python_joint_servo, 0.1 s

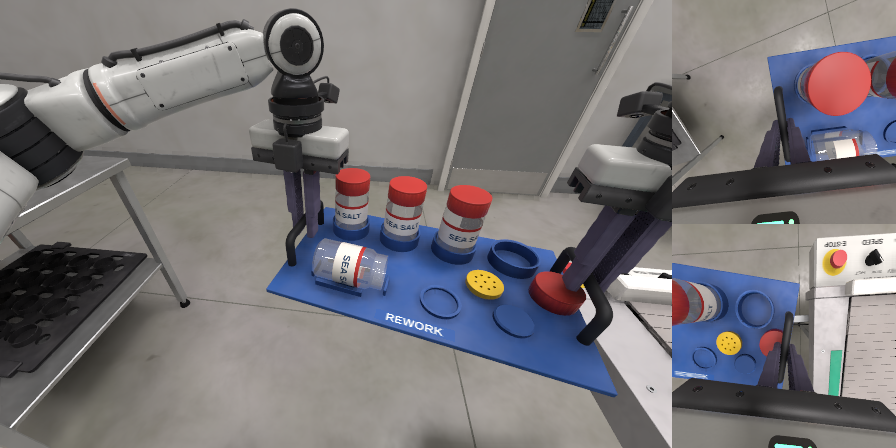R joints 109 38 -89 89 -75 103 -127, 482 -193 124, -1 -1 -100, 0 -100 1, 14. L joints 105 39 -85 92 102 -104 54, 479 201 113, 0 1 -100, 0 -100 -1, 14. Torso joints 205. Base. Camera 153 30 389, 76 27 -60, 34 -94 0
right.servo_j([1.901, 0.658, -1.558, 1.557, -1.306, 1.796, -2.213])
right.gripper.move(0.014)
left.servo_j([1.835, 0.688, -1.492, 1.600, 1.785, -1.817, 0.948])
left.gripper.move(0.014)
torso.move(0.205)
base.move(0.000, 0.000, 0.000)

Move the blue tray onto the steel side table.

right.servo_j([1.904, 0.661, -1.552, 1.566, -1.303, 1.790, -2.211])
right.gripper.move(0.000)
left.servo_j([1.839, 0.684, -1.487, 1.599, 1.791, -1.816, 0.953])
left.gripper.move(0.000)
base.move(-0.015, -0.001, 0.123)
